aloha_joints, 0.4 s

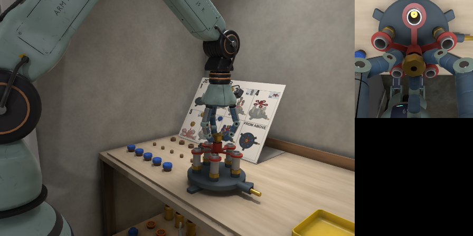R joints 6 22 100 1 50 114, 474 -48 155, -1 0 -100, -50 -87 1, 35, tips 0 -26 146, 22 11 146, -22 13 147. Torso joints 255. Camera -91 -538 379, 63 74 -23, 76 -65 0
[0.097, 0.377, 1.749, 0.014, 0.872, 1.990, 0.24, 0.000, -0.026, 0.146, 0.022, 0.011, 0.146, -0.022, 0.013, 0.147, 0.255]

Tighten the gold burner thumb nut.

[0.095, 0.377, 1.750, 0.012, 0.870, 1.163, 0.27, 0.000, -0.027, 0.146, 0.024, 0.013, 0.146, -0.023, 0.014, 0.147, 0.255]
